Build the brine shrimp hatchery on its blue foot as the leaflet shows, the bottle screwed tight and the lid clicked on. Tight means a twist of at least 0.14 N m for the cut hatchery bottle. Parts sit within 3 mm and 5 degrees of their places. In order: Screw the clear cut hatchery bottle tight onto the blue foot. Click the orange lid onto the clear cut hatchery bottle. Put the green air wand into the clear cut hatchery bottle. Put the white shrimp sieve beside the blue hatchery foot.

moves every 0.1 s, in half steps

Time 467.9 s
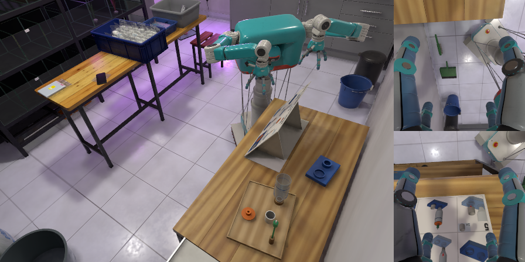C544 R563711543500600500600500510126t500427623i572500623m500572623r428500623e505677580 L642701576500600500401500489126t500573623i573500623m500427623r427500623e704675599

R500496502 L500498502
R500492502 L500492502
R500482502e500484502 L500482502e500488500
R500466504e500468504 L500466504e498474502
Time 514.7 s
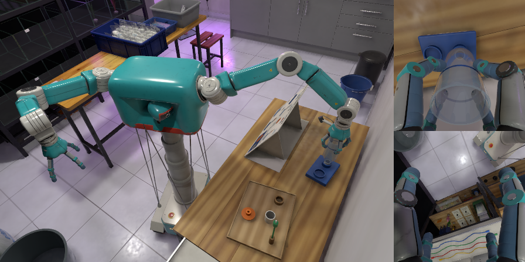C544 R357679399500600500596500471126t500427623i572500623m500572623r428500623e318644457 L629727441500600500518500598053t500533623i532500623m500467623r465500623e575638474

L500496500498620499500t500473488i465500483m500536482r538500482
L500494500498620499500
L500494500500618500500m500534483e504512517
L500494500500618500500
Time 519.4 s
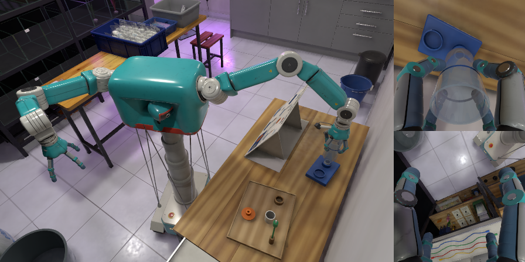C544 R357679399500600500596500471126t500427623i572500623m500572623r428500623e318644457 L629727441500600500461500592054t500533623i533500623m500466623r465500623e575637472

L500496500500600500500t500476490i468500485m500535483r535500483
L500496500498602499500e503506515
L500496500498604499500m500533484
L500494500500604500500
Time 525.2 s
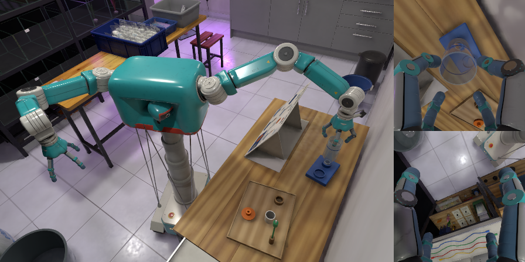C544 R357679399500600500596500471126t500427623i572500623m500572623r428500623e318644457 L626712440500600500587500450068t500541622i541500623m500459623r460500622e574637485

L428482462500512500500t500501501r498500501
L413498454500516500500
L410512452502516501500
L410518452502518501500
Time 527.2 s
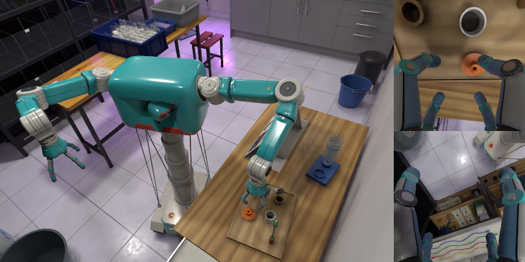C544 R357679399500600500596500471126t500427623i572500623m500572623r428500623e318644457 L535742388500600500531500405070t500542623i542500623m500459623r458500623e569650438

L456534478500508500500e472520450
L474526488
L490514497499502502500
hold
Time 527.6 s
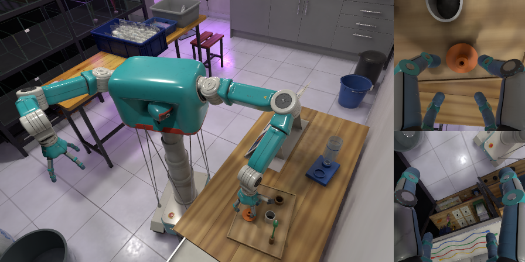C544 R357679399500600500596500471126t500427623i572500623m500572623r428500623e318644457 L528749384500600500527500404070t500542623i542500623m500459623r458500623e565654431

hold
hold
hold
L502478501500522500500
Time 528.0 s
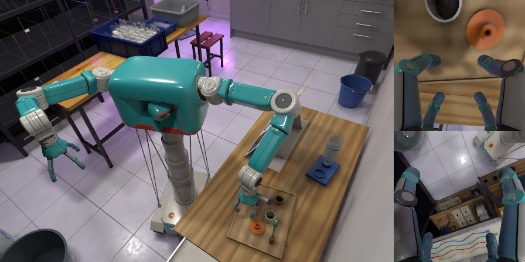C544 R357679399500600500596500471126t500427623i572500623m500572623r428500623e318644457 L528749384499600500527500404070t500542623i542500623m500459623r458500623e565654431

L502462501500544500500
L501458498500554500500
L504462495498558499500
L505468491498560499500
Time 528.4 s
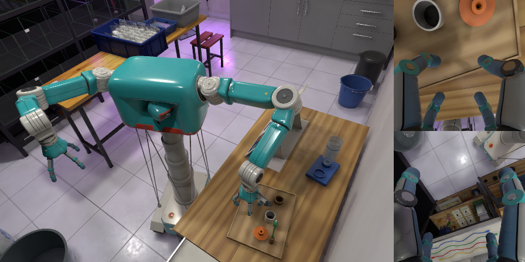C544 R357679399500600500596500471126t500427623i572500623m500572623r428500623e318644457 L528741383500600500489500401070t500542623i542500623m500459623r458500623e566651433

L506474487500560500500
L509486484500558500500
L510500482500558500500
L510510482500560500500
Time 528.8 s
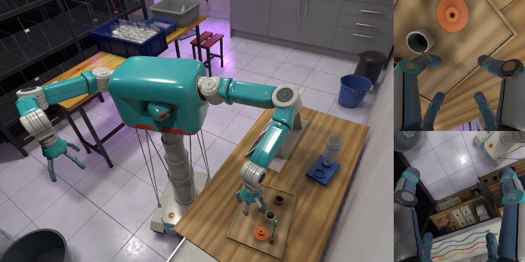C544 R357679399500600500596500471126t500427623i572500623m500572623r428500623e318644457 L530739380500600500447500415070t500542623i542500623m500459623r458500623e566651433

L510514482500560500500
L509514484500560500500
L507516485499560502500
L507518485499560502500e492506488
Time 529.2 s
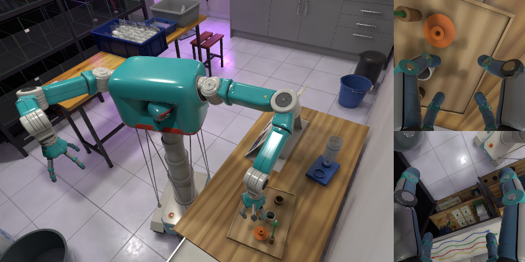C544 R357679399500600500596500471126t500427623i572500623m500572623r428500623e318644457 L532743376500600500415500447070t500542623i542500623m500459623r458500623e564654430

L509518484500558500500
L510518479500558500500
L510522479500558500500
L510518479497550500500
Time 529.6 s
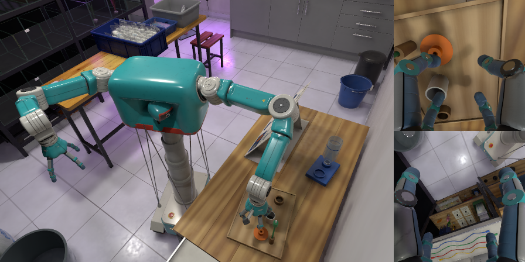C544 R357679399500600500596500471126t500427623i572500623m500572623r428500623e318644457 L534748372500600501401500488070t500542623i542500623m500459623r458500623e562657426

L511512481497538500500
L508506488500522500500
hold
hold
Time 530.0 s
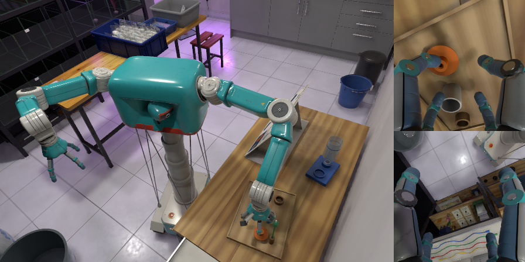C544 R357679399500600500596500471126t500427623i572500623m500572623r428500623e318644457 L535750369500600500400500506070t500542623i542500623m500459623r458500623e561659425

hold
hold
L504476495500498500500
L506456490
L507438485500498500500
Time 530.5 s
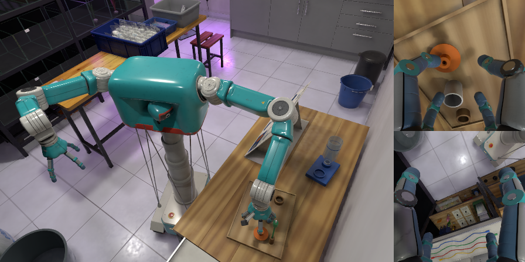C544 R357679399500600500596500471126t500427623i572500623m500572623r428500623e318644457 L536746367500600500400500505070t500542623i542500623m500459623r458500623e561658426

L507434485500496500500
L507444485
L509462484500496500500
L507496485
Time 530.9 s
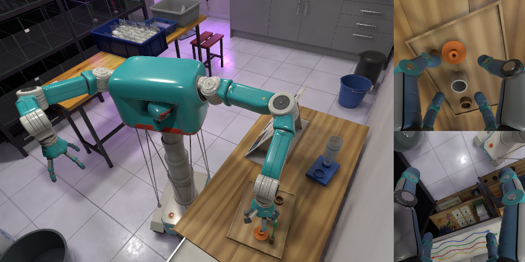C544 R357679399500600500596500471126t500427623i572500623m500572623r428500623e318644457 L538735364500600500400500503070t500542623i542500623m500459623r458500623e562654426

L506528487500498500500
L505550491500496500500
L503558497
L502552501498498499500e489522485
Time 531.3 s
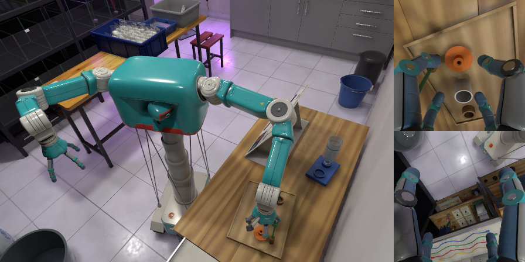C544 R357679399500600500596500472126t500427623i572500623m500572623r428500623e318644457 L539745362500600501400500501070t500542623i542500623m500459623r458500623e559659423

L502536501498498499500e491512489
L500516500
hold
hold
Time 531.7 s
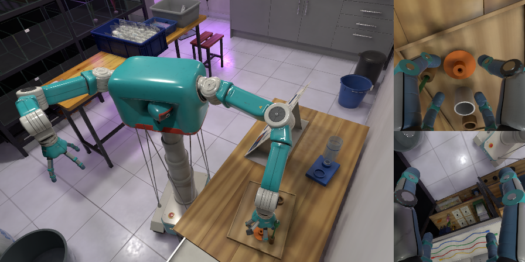C544 R357679399500600500596500471126t500427623i572500623m500572623r428500623e318644457 L539750361500600500400500500070t500542623i542500623m500459623r458500623e558661421

hold
hold
L499508502t500496500i496500501m500504501r504500500
L499520502t500488500i488500501m500512501r512500500
L502526501t500488500r512500500
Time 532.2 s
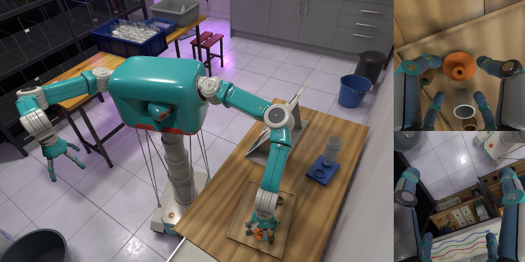C544 R357679399500600500596500471126t500427623i572500623m500572623r428500623e318644457 L539753361500600500400500500062t500538623i538500623m500462623r461500624e558663421

L502526501t500487500i488500500m500512500r513500500
L500522503t500496499i495500499m500505499r505500499
L500518503t500488496i484500494m500517494r516500494
L502510501t500498499i496500499m500503499r503500499
